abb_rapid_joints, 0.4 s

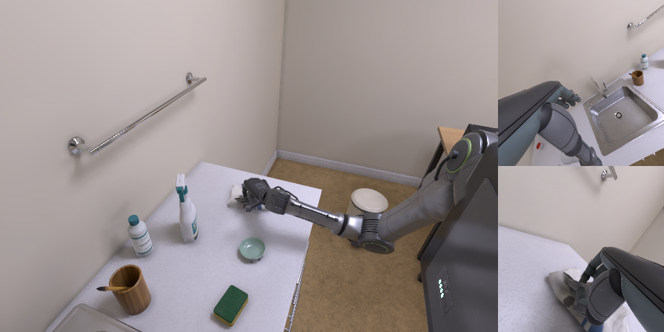R joints 9 20 93 -27 -58 63, 664 -514 28, 39 -23 -89, 60 -67 44, 0, tips 21 45 128, 23 61 130, 8 53 75, -12 51 67, -26 50 61. L joints 23 135 124 119 -54 37, 443 407 611, 0 0 -100, -100 0 0, 114, tips 18 13 147, 25 -124 148, 5 -124 149, -15 -125 145, -33 -123 122. Torso joints 918. Camera 334 266 822, 30 -75 -59, -93 -37 -1
T_ROB_R: MoveAbsJ [8.7,20.3,93.5,-27.4,-57.9,62.6], vmax, fine, tool0;
T_ROB_R: g_MoveTo 0.0;
T_ROB_R: Set_thumb [20.6,44.7,128.1];
T_ROB_R: Set_index [22.6,61.3,129.9];
T_ROB_R: Set_middle [7.8,53.3,74.7];
T_ROB_R: Set_ring [-12.2,50.9,66.9];
T_ROB_R: Set_little [-26.1,49.8,60.6];
T_ROB_L: MoveAbsJ [22.5,135.4,123.9,118.9,-54.4,37.1], vmax, fine, tool0;
T_ROB_L: g_MoveTo 114.2;
T_ROB_L: Set_thumb [17.9,12.6,147.0];
T_ROB_L: Set_index [25.1,-124.1,148.4];
T_ROB_L: Set_middle [4.8,-124.5,149.1];
T_ROB_L: Set_ring [-14.9,-125.1,144.7];
T_ROB_L: Set_little [-33.4,-123.0,122.4];
Set_torso [918.0];

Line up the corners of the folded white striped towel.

T_ROB_R: MoveAbsJ [8.9,21.2,94.2,-24.9,-58.8,61.6], vmax, fine, tool0;
T_ROB_R: Set_thumb [22.5,54.9,123.0];
T_ROB_R: Set_index [24.8,51.6,123.9];
T_ROB_R: Set_middle [7.7,53.4,75.1];
T_ROB_R: Set_ring [-12.4,50.6,66.6];
T_ROB_R: Set_little [-25.2,49.1,61.2];
